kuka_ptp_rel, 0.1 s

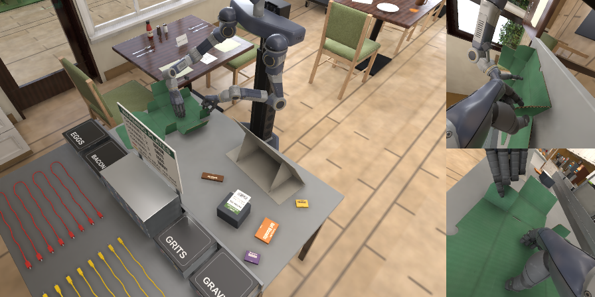R joints 35 49 -66 69 75 -72 -59, 531 -106 797, 2 1 -100, 21 98 1, 84, tips 15 -1 125, 21 96 125, 4 98 125, -13 97 122, -28 97 106. L joints -75 -8 56 115 34 -59 -67, 426 27 838, 54 -7 -84, -20 96 -21, 10, tips 15 -29 124, 16 -64 126, 6 -44 74, -10 -40 66, -22 -39 60. Torso joints 551. Base. Camera 1173 1198 2035, -40 -53 -75, -80 60 0

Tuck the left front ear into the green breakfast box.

R: PTP_REL {A1 0.03, A2 -0.01, A3 -0.02, A4 0.08, A5 -0.03, A6 -0.02, A7 0.06}
R: GRIP(95.8)
L: PTP_REL {A1 0.02, A2 -0.05, A3 0.01, A4 0.01, A5 0.07, A6 0.02, A7 -0.02}
L: GRIP(3.6)
L: SET_thumb({thumb_x 0.1, thumb_y -1.6, thumb_z 0.0})
L: SET_index({index_x 0.0, index_y 2.1, index_z 0.1})
